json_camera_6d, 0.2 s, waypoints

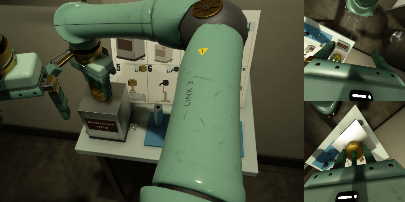R -138 -33 682, 6 60 80, -79 -46 40, 48. L -211 26 447, 6 60 79, -99 11 -2, 110. Camera 696, -6 -60 -79
{"right": {"position": [-0.138, -0.033, 0.682], "rotation": [-0.606, 0.655, -0.452, -0.794, -0.458, 0.401], "gripper": 0.048}, "left": {"position": [-0.211, 0.026, 0.447], "rotation": [0.100, 0.788, -0.607, -0.993, 0.113, -0.017], "gripper": 0.110}}

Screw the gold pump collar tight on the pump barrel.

{"right": {"position": [-0.138, -0.033, 0.683], "rotation": [-0.806, 0.498, -0.319, -0.589, -0.624, 0.513], "gripper": 0.042}, "left": {"position": [-0.211, 0.026, 0.447], "rotation": [0.100, 0.788, -0.607, -0.993, 0.113, -0.017], "gripper": 0.110}}
